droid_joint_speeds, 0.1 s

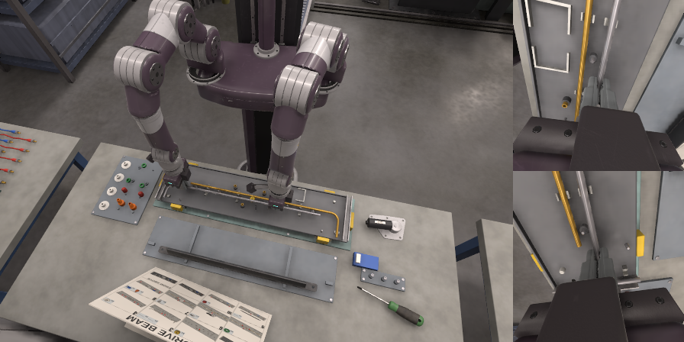R joints 14 37 48 94 -6 2 -91, 353 -263 70, 0 0 -100, 99 -12 0, 7. L joints -17 51 25 98 0 7 100, 394 88 69, -1 0 -100, 99 -12 -1, 7. Torso joints 889. Base. Camera 805 87 1015, -49 -8 -87, -12 99 -2

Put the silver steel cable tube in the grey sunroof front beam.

[0.00, 0.03, 0.07, -0.08, -0.04, -0.02, 0.05, 1.00, 0.03, 0.06, 0.00, -0.05, 0.00, -0.02, -0.03, 1.00, 0.000, 0.000, 0.000, 0.00]
